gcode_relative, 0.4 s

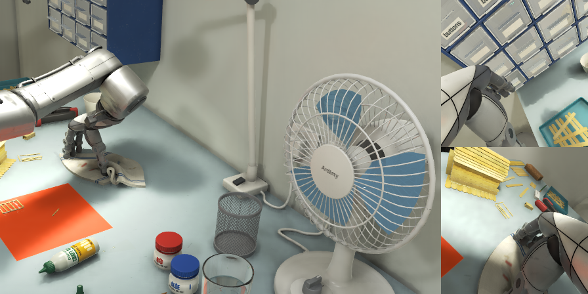R 634 -348 18, 0 2 -100, -24 97 2, 99, tips 9 -7 133, 25 109 136, 6 109 135, -12 109 131. L 647 190 270, 0 0 -100, -100 0 0, 104, tips 9 10 133, 25 -112 135, 7 -113 135, -11 -113 131. Camera 175 -1361 618, 58 68 -44, 79 -61 9

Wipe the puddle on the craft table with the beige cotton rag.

T1 G91 G1 X-0.1 Y23.0 Z0.1 A0.0 B0.0 C0.0 S98.9
